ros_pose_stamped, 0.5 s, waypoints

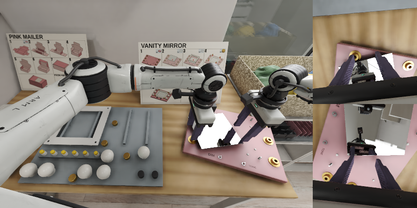R 513 -247 49, -1 1 -100, 97 24 0, 61. L 472 -53 50, 2 0 -100, 96 28 2, 59. Base. Camera 148 19 517, 67 16 -73, 23 -97 0
right_pose: {position: {x: 0.5133, y: -0.2473, z: 0.0487}, orientation: {x: -0.616, y: -0.788, z: -0.002, w: 0.005}}
right_gripper: {position: 0.0606}
left_pose: {position: {x: 0.4718, y: -0.0535, z: 0.0499}, orientation: {x: 0.602, y: 0.799, z: 0.005, w: 0.008}}
left_gripper: {position: 0.0594}
base: {forward: 0.0000, left: 0.0000, turn_left: 0.000}

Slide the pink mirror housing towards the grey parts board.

right_pose: {position: {x: 0.5123, y: -0.2391, z: 0.0502}, orientation: {x: -0.621, y: -0.784, z: -0.011, w: 0.014}}
right_gripper: {position: 0.0605}
left_pose: {position: {x: 0.4701, y: -0.0584, z: 0.0506}, orientation: {x: 0.570, y: 0.822, z: -0.005, w: 0.016}}
left_gripper: {position: 0.0596}
